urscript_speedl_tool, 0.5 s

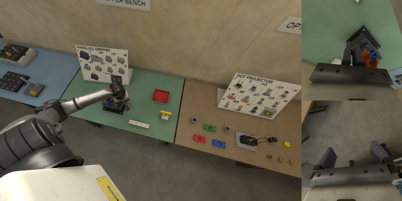R 469 532 -237, 0 100 0, 71 0 -71, 94. L -192 787 370, 0 100 0, -94 0 -34, 9. Base. Head 45 64. Camera 941, 0 90 44, 100 0 0

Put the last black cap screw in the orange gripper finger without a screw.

speedl(in_tool([0.000, 0.000, 0.000, 0.00, 0.00, 0.00]), a=5) # right
rq_move(0) # right
speedl(in_tool([-0.061, 0.054, 0.005, 0.01, -0.01, -1.51]), a=5) # left
rq_move(255) # left
set_base([0.000, 0.000, 0.000])
set_head([0.00, 0.00])
